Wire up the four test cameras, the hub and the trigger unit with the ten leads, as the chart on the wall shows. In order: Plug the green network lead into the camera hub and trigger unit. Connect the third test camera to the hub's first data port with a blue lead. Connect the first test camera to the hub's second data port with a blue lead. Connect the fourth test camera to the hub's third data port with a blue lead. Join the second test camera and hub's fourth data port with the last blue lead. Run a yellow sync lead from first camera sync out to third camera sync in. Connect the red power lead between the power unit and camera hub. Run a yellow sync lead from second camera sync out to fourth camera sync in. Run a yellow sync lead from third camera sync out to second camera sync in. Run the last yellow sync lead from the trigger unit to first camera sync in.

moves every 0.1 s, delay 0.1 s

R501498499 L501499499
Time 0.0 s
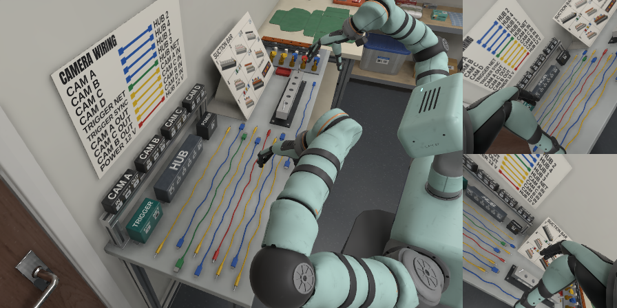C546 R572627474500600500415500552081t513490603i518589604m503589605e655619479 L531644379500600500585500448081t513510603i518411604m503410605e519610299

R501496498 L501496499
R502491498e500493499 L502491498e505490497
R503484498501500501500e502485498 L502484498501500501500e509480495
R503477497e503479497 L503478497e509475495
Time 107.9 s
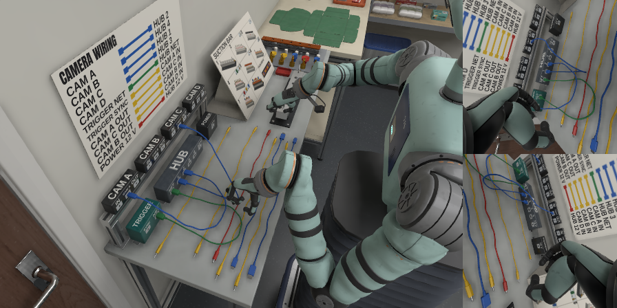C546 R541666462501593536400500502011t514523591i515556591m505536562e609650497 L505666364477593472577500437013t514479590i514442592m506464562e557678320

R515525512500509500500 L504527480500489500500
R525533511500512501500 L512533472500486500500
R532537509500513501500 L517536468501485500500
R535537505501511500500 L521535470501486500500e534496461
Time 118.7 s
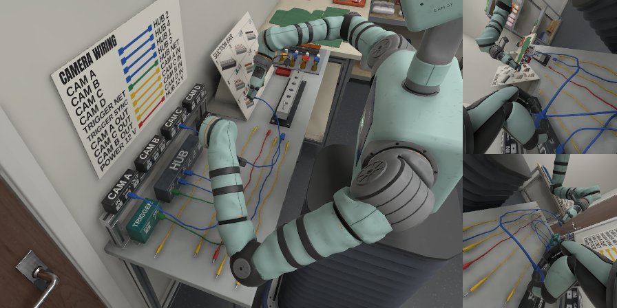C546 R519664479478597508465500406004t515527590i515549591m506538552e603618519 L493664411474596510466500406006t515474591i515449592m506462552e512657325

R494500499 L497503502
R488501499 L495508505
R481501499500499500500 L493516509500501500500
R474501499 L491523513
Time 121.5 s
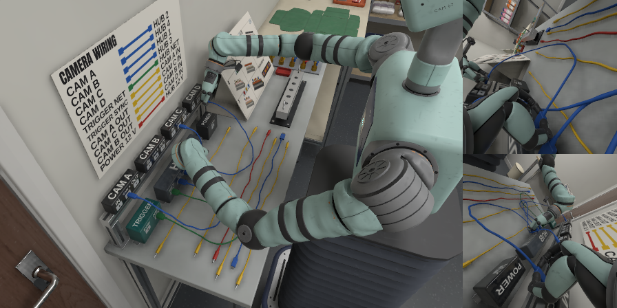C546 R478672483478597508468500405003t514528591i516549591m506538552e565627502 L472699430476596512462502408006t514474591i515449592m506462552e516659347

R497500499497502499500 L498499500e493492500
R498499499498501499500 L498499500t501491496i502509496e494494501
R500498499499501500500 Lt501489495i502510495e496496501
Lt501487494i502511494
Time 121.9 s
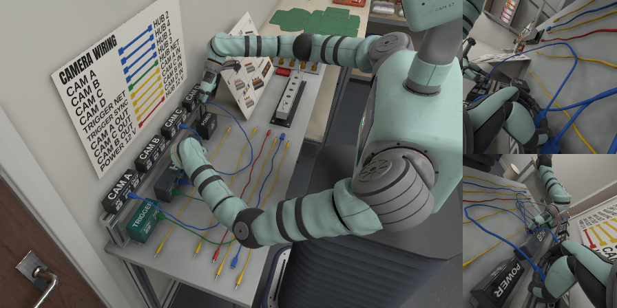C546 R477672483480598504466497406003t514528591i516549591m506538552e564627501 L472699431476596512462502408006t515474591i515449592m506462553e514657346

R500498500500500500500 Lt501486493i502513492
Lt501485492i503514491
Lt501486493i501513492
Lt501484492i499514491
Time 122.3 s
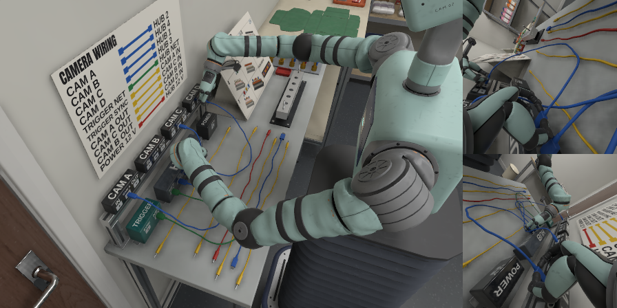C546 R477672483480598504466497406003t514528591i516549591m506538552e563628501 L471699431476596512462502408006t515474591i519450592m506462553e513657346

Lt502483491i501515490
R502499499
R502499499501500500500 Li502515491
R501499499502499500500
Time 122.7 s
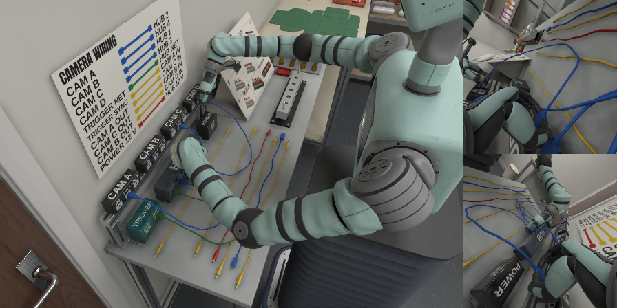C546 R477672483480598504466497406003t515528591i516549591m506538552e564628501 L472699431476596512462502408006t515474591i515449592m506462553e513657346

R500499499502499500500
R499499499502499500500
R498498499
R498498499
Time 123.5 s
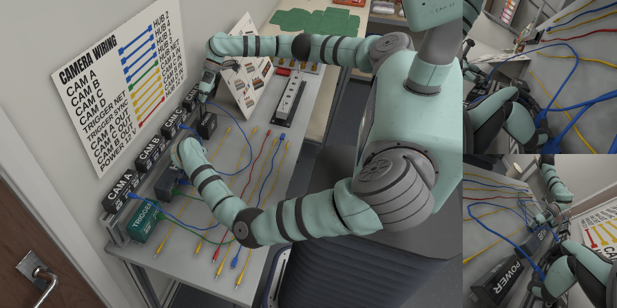C546 R476672483480598507467500405003t516528591i516549591m506538552e562627500 L472699431476596512462502408006t515474591i515449592m506462553e513657346

Rt501512494i502489494
Rt501514493i503488493
Rt501515492i503487492
hold
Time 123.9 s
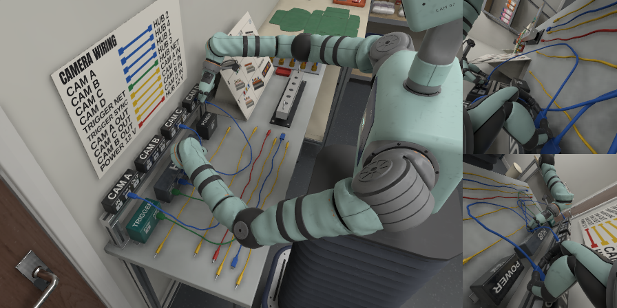C546 R476672483480598507467500405003t516528591i515549591m506538552e562627500 L472699431476596512462502408006t515474591i515449592m506462553e513657346

R502498499
R503498498
R503499498t501513493i503488493
Rt500508496i502492496
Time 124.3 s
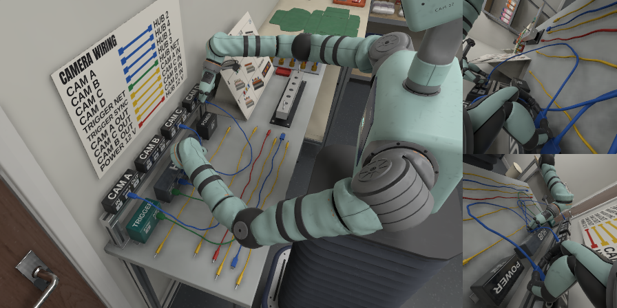C546 R476672483480598507467500406003t516528591i515549591m506538552e562627501 L472699431476596512462502408006t515474591i515449592m506462553e513657346

Rt499507497i501494497
hold
hold
hold
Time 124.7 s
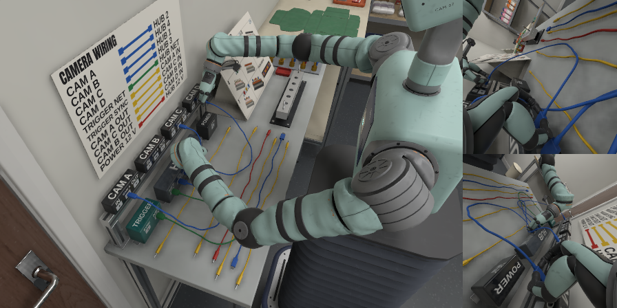C546 R477672483480598507467500406003t515528591i515549591m506538552e563627501 L472699431476596512462502408006t515474591i515449592m506462553e513657346

R500498498
hold
hold
hold
R501498498499499500500
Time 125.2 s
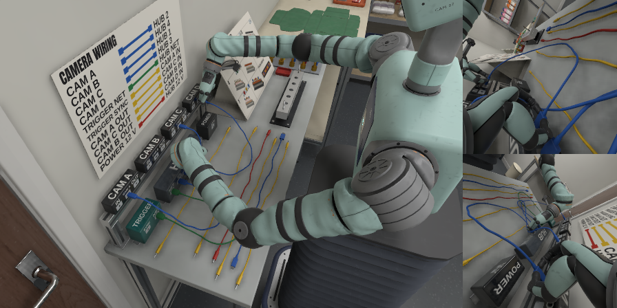C546 R476672483480598507467500406003t515528591i515549591m506538552e563627501 L472699431476596512462502408006t515474591i515449592m506462553e513657346

R502498498497498499500
R501499499497498499500
R499499500498498500500
R498498500
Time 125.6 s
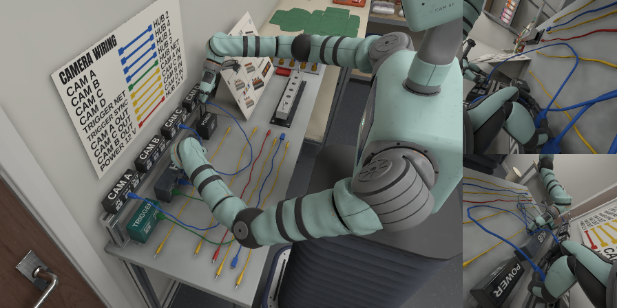C546 R477672483481598504469497405003t515528591i515549591m506538552e562627500 L472699431476596512462502408006t515474591i515449592m506462553e513657346

R498498500
R498498499t501508496i502492495
R497498499t501510495i502490494 Lt502485492i503514492
Rt500511494i502489493 Lt501489495i502510495m500500499
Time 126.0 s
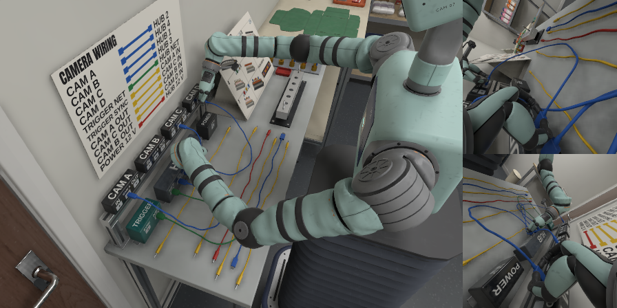C546 R476672483480598502470496405003t516528591i515549591m506538552e561627499 L472699431476596512462502408006t515474591i515449592m506462553e513657346

Rt500513493i502488493 Lt501490496i502509496
Rt500514492i503487492 Lt501491496i502508496
Rt500515492i503486491
hold
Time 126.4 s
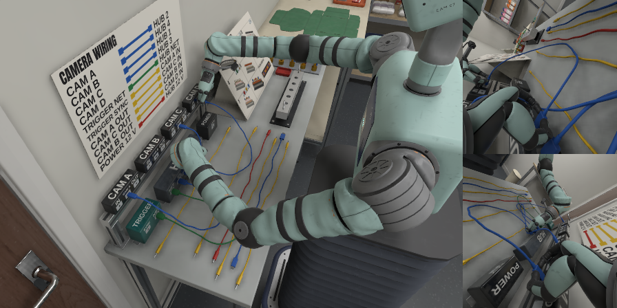C546 R475672483480598502470496405003t517528591i516549591m506538552e560627499 L471699431476596512462502408006t515474591i516449592m506462552e513657346

R501498500
R502498500
hold
R502498499t499511494i502490494 Lt501490495i501509495m500500501
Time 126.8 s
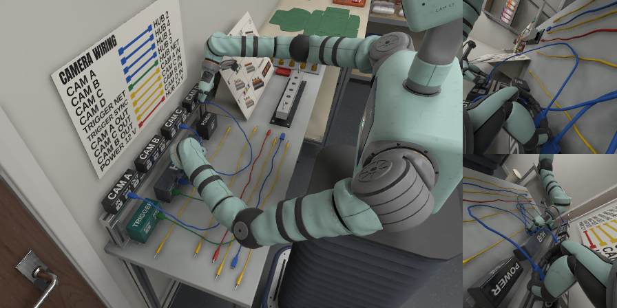C546 R476672483480598502470496405003t517528591i515549591m506538552e561627499 L471699431476596512462502408006t515474591i516449592m506462552e513657346

Rt498506497i501494497 Lt500488495i501511494
Lt501489495i501510495
Lt500490496i501509496
Lt501489495i502510495
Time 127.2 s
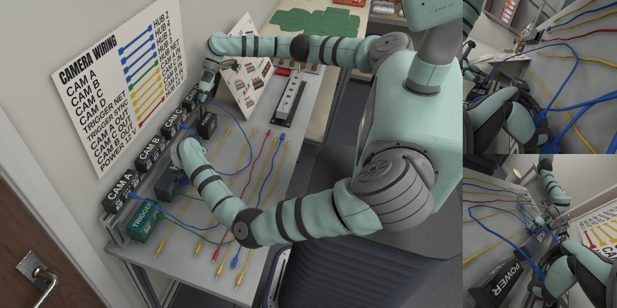C546 R476672483480598502470496405003t515528591i515549591m506538552e561627499 L472699431476596512462502408006t515474591i515449592m506462553e513657346

Lt500490496i501509495
Lt501488495i502511494
R503498498499501501500 Lt500490495i501509495
R503498498497503502500 Lt501491496m500500499
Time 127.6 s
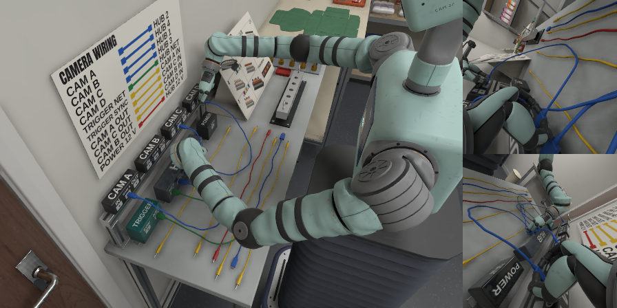C546 R476672483480598502470496405003t515528591i515549591m506538552e561627499 L471699431476596512462502408006t515474591i516449592m506462553e513657346

R502499499495505502500 Lt500490496
R501499500496505502500 Lt501489495i502510494
Lt501487494i502512494
R501498499 Lt501488494i502511494
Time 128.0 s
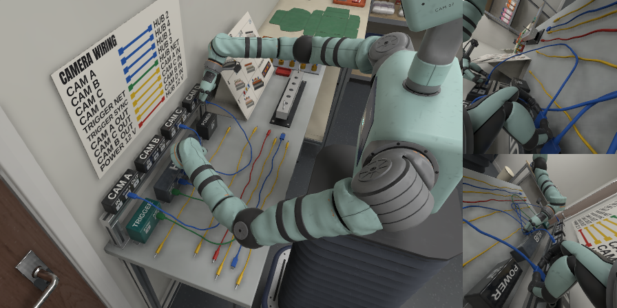C546 R476672483478597498465490407003t514528590i515549591m506538552e564629501 L471699431476596512462502408006t515474591i515449592m506462552e513657346

Lt500490496i501509496
Lt501489495i502510495
Lt500491496i500508496
R501498500 Lt501490495i501509495
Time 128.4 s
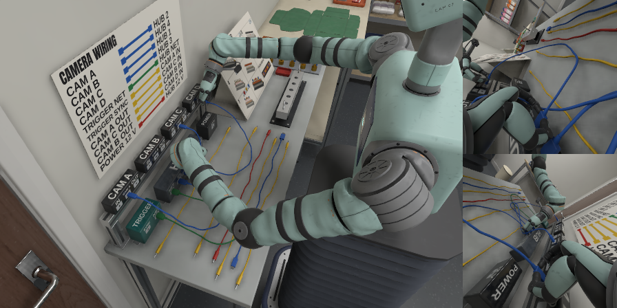C546 R476672483477597498464490407003t514528590i515549591m506538552e565629501 L471699431476596512462502408006t515474591i516449592m506462552e513657346

R500498501501500500500 Lt500490496
R499498501 Lt501489495i502510494m500500501
R498498500501499500500 Lt500491496i501508496
R498498499
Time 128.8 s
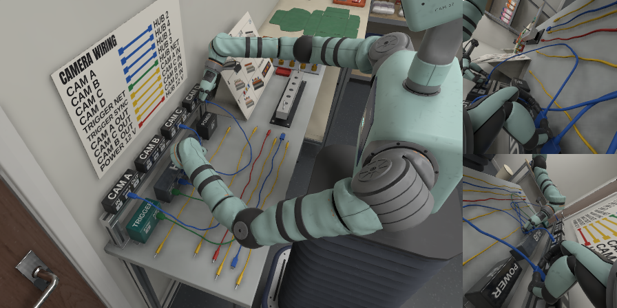C546 R476672484477597499464490407003t514528590i515549591m506538552e564629501 L471699431476596512462502408006t515474591i515449592m506462552e513657346

R498498499t501508496i502492495
R498499499t500510495i502491494
Rt500511495i502489494
Rt500513494i502488493
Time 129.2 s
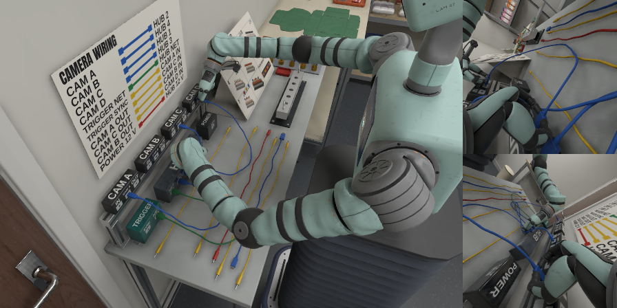C546 R475672483477597499465491407003t516528590i516549591m506538552e563629500 L472699431476596512462502408006t515474591i515449592m506462553e513657346

Rt500514493i502487492
Rt500515492i503486491
hold
Lt501490495i502509495
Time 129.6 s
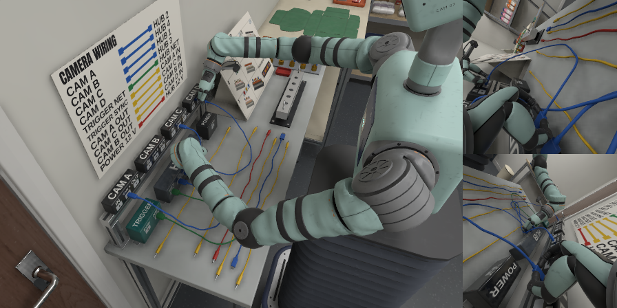C546 R475672484477597499465491407003t516528591i517549591m506538552e563629500 L472699431476596512462502408006t515474591i515449592m506462553e513657346

Lt501491496i502508496
hold
R501498499
R502498498
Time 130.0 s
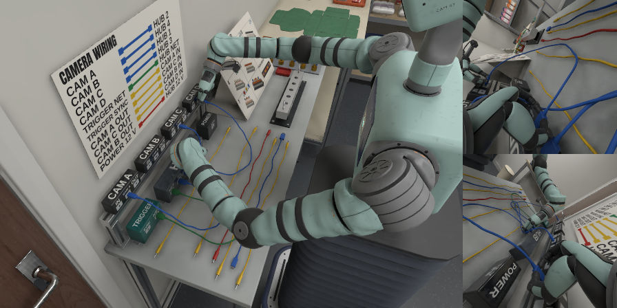C546 R475672483477597499465491407003t516528591i516549591m506538552e563629500 L471699431476596512462502408006t515474591i516449592m506462553e513657346

R503499497
Rt500511494i502490494 Li500509495
Rt499507497i501494497 Lt500489495i501510494
R501498499 Lt501487494i502512493
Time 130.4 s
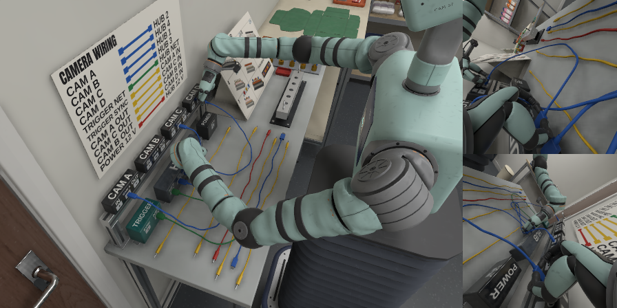C546 R476672483477597499465491407003t515528591i516549591m506538552e564629501 L471699431476596512462502408006t515474591i516449592m506462553e513657346

Lt501489495i502510495
Ri501493496 Lt500491496i501508496m500500499
hold
R502498499 Lt500489495i501510495
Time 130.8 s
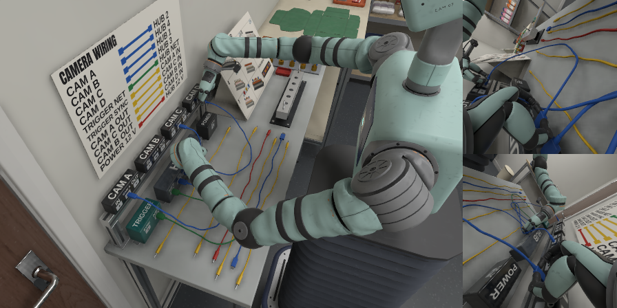C546 R476672483477597499465491407003t514528591i516549592m506538552e564629501 L471699431476596512462502408006t515474591i516449592m506462553e513657346

R503498498 Lt500491496i501508496
R503499499 Lt501490495i502509495
R502499500501500499500 Lt501488495i502511494m500500501
R501498501 Lt500491496i501508495
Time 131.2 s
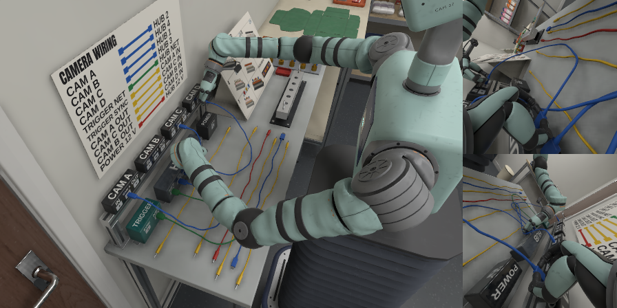C546 R477672483477597499465491407003t514528591i516549592m506538552e564629501 L471699431476596512462502408006t515474591i515449592m506462552e513657346

R501498500
Lt501489495i502510495
Lt501488494i502511494
Lt501486493i503513493
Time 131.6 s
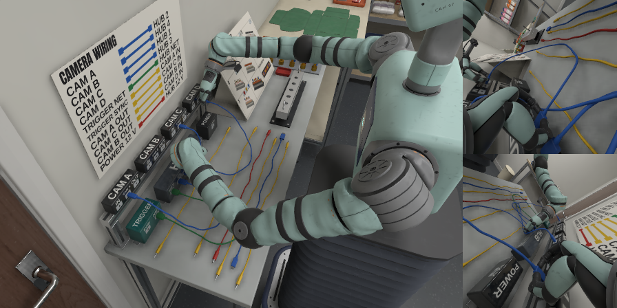C546 R477672483478598500465492407003t514528591i516549592m506538552e564629501 L471699431476596512462502408006t515474591i515449592m506462553e513657346

R500499498499500500500 Lt501484492i503515491
R499499498 Lt501486493i502513493
R498499499499501500500 Lt501487494i500512493
R498499500 Lt501485493i501513492
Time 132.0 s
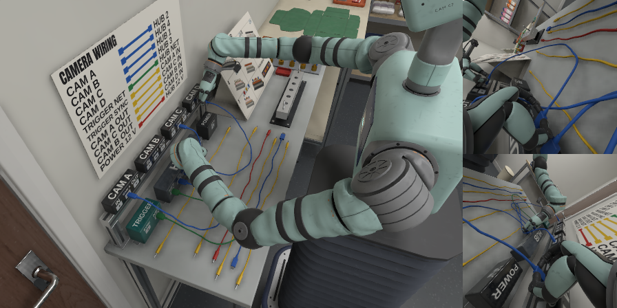C546 R476672483478598499465491407003t514528591i516549592m506538552e564629501 L471699431476596512462502408006t515474591i517449592m506462553e513657346

R498498500500500500500t502507497 Lt501487494i500512493
R497498499 Lt501485493i500513492
Rt501509496i501491495 Lt502484491i503515491
Rt501511495i502490494 Lt502486493i503513493
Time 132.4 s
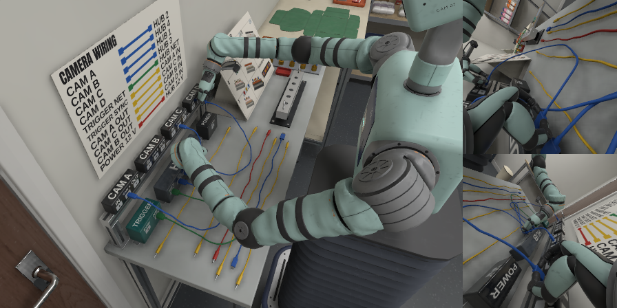C546 R475672483478598498464490407003t516528591i516549591m506538552e562629500 L472699431476596512462502408006t514474591i515449592m506462553e513657346

Rt501513494i502488493 Lt501491496i502508496m500500499
Rt500514493i501487492 Lt501490495i502509495
Rt500515492i500486491 Lt501488494i502511494
Lt500490495i501509495
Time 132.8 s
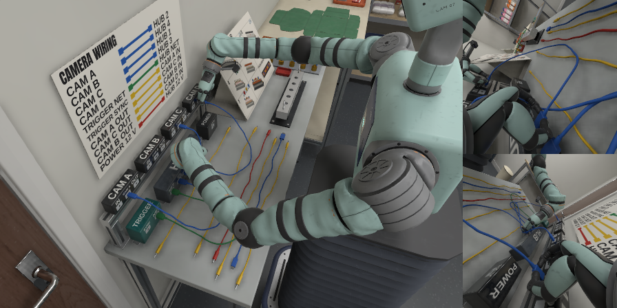C546 R475672483478598498464491407003t516528591i517549592m506538552e562629500 L472699431476596512462502408006t515474591i516449592m506462552e513657346

Lt501491496i501508496
R500498500 Lt501491496
R502498501
Lm500500501
